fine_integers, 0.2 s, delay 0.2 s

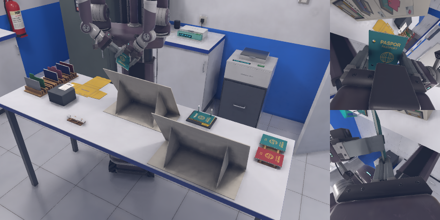R 231 -32 302, -18 72 -67, -6 -68 -73, 5. L 274 7 268, -6 -69 -72, 25 -71 65, 87. Base. Camera 1700 408 915, -82 -8 -56, -12 99 3
23050,-3215,30178,-23129,-181,2406,493,27368,668,26803,23737,2795,-1931,8700,0,0,0

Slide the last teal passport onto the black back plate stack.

23013,-3179,30112,-23124,-184,2393,2390,27381,688,26841,23725,2792,-1933,7600,0,5,4
